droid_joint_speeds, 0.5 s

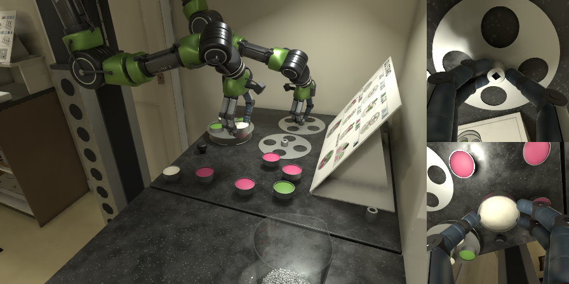R joints -9 4 101 36 -86 117, 506 -94 1016, 2 -1 -100, -27 -96 0, 45, tips 0 -31 145, 12 32 146, -12 30 147. L joints -1 24 51 -41 -63 -99, 618 273 884, 0 0 -100, 43 90 0, 18, tips 0 18 146, 12 -17 147, -12 -18 147. Torso joints 820. Base. Camera 771 -762 1353, -41 78 -48, 90 43 -7

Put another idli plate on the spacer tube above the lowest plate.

[0.00, 0.00, 0.00, 0.00, 0.00, 0.00, 0.76, 0.000, 0.000, 0.000, 0.000, 0.000, 0.000, 0.000, 0.000, 0.000, 0.00, 0.00, -0.01, 0.00, 0.00, 0.00, 1.00, 0.000, -0.034, -0.013, 0.000, 0.015, -0.007, 0.000, 0.022, -0.008, 0.000, 0.000, 0.000, 0.000]
